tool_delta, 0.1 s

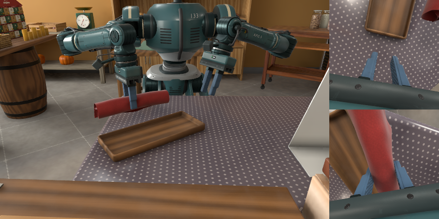R -112 306 729, 5 100 -8, -44 9 89, 41. L 141 284 777, -29 94 -19, -55 0 84, 28. Base. Camera 386, -1 41 91, 100 1 0

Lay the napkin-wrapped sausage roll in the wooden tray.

R487454506502500496490 L453485472499499500500 B500500500
